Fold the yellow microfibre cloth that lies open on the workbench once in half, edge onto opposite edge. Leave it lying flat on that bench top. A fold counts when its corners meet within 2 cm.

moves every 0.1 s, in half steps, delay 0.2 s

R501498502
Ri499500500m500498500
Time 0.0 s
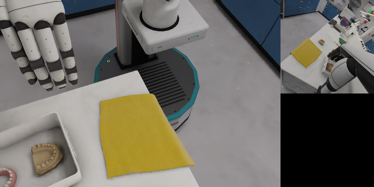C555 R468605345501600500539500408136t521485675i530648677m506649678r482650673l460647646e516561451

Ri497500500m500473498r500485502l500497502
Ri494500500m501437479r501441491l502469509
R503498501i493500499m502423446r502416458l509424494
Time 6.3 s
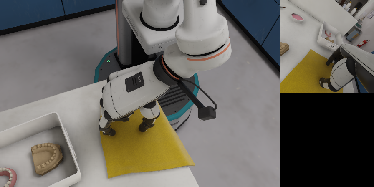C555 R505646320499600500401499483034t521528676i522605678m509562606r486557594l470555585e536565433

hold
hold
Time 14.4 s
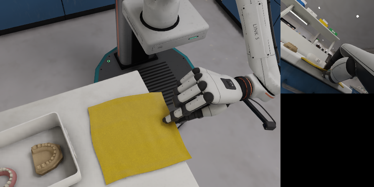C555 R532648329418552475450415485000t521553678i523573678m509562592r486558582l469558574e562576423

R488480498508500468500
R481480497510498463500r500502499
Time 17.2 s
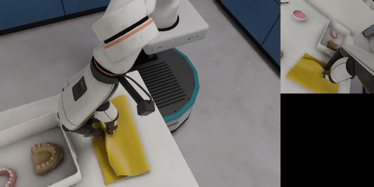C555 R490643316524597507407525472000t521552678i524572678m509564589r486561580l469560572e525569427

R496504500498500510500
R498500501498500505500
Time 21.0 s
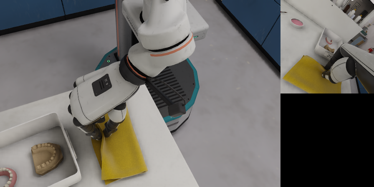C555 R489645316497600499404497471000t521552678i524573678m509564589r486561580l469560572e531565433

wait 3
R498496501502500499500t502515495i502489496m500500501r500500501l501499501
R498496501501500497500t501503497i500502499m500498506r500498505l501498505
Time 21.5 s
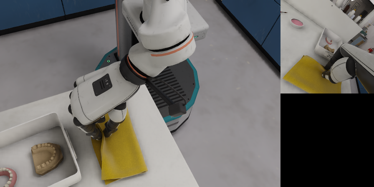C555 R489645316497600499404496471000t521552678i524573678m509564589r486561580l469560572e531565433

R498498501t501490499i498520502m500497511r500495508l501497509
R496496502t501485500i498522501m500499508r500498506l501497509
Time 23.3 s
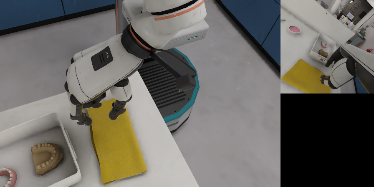C555 R491627320497600499404497471020t522537677i522595678m509562605r486557594l470555585e532563439

R529456548
R526462546
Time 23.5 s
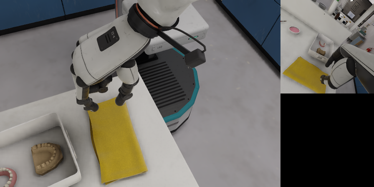C555 R494621325499600499404498471020t522537677i522595678m509562605r486557594l470555585e533560444

R524470542
R523474538
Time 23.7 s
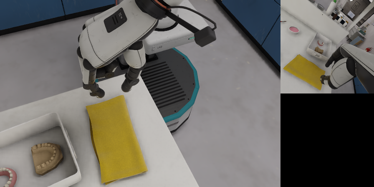C555 R498616331499600499404499471020t522537677i522595678m509562605r486557594l470555585e534559449

R513484525
hold
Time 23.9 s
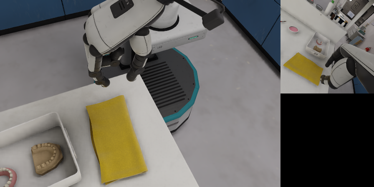C555 R500612335499600499404499471020t522537677i522595678m509562605r486557594l470555585e535558454

hold
hold
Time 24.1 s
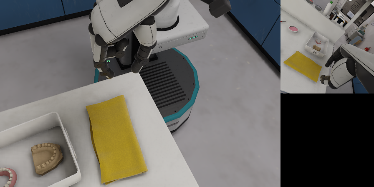C555 R502610338499600499404499471020t522537677i522595678m509562605r486557594l470555585e535557456

hold
hold
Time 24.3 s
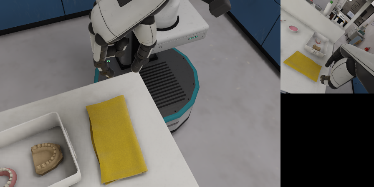C555 R502610338499600500404499471020t522537677i522595678m509562605r486557594l470555585e535557456

hold
hold
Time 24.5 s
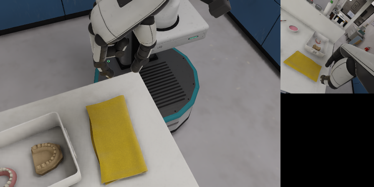C555 R502610338499600500404499471020t522537677i522595678m509562605r486557594l470555585e535557456

hold
hold
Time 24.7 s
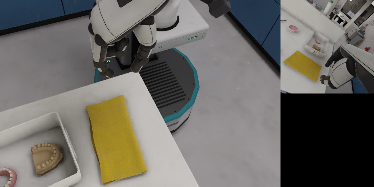C555 R502611338499600500404499471020t522537677i522595678m509562605r486557594l470555585e535557456

hold
hold
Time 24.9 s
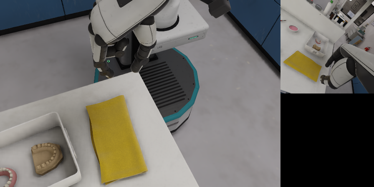C555 R502611338499600500404500471020t522537677i522595678m509562605r486557594l470555585e535557456

hold
hold
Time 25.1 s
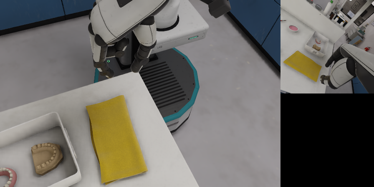C555 R502611338499600500404500471020t522537677i522595678m509562605r486557594l470555585e535557456

done
